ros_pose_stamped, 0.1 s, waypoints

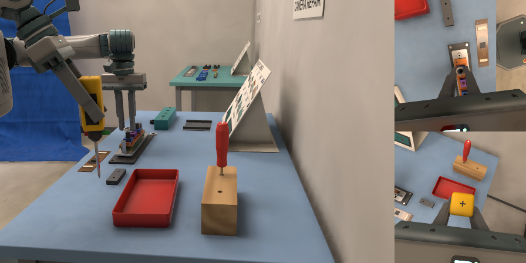R 552 -501 232, 52 4 -85, 8 -100 0, 42. L 567 -150 99, 1 0 -100, -98 19 -1, 23. Camera 695 -1205 402, 8 95 -30, 100 -9 0
right_pose: {position: {x: 0.5518, y: -0.5013, z: 0.2325}, orientation: {x: -0.962, y: -0.037, z: -0.269, w: 0.011}}
right_gripper: {position: 0.0419}
left_pose: {position: {x: 0.5670, y: -0.1502, z: 0.0989}, orientation: {x: -0.637, y: 0.771, z: -0.004, w: 0.001}}
left_gripper: {position: 0.0230}

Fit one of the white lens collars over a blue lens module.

right_pose: {position: {x: 0.5515, y: -0.5015, z: 0.2329}, orientation: {x: -0.963, y: -0.040, z: -0.268, w: 0.015}}
right_gripper: {position: 0.0320}
left_pose: {position: {x: 0.5656, y: -0.1406, z: 0.0982}, orientation: {x: -0.633, y: 0.774, z: 0.002, w: -0.001}}
left_gripper: {position: 0.0000}
